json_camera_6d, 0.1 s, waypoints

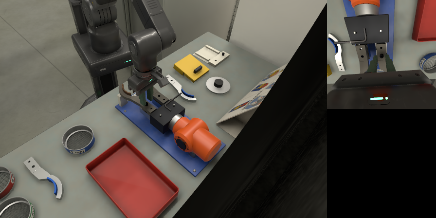R -60 -34 831, -2 65 76, -69 54 -48, 22. Base. Camera 723, 2 -65 -76
{"arm": {"position": [-0.060, -0.034, 0.831], "rotation": [0.728, 0.529, -0.436, -0.686, 0.544, -0.484], "gripper": 0.022}, "base": [0.000, 0.000, 0.000]}

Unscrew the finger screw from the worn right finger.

{"arm": {"position": [-0.061, -0.029, 0.837], "rotation": [0.735, 0.525, -0.429, -0.678, 0.548, -0.490], "gripper": 0.022}, "base": [0.000, 0.000, 0.000]}
